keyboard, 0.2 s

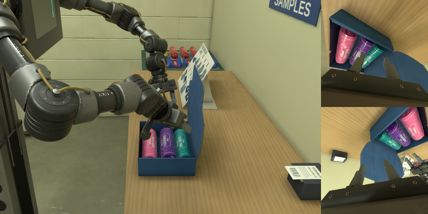R 77 512 927, 49 69 54, -79 8 61, 53. L 51 609 1268, 28 89 -35, 91 -14 39, 53. Base. Camera 757, 1 43 90, 100 -3 0

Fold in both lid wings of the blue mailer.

R> d31 r8 s8 i4 e2 j1 L> d12 r31 w28 k5 q5 l2
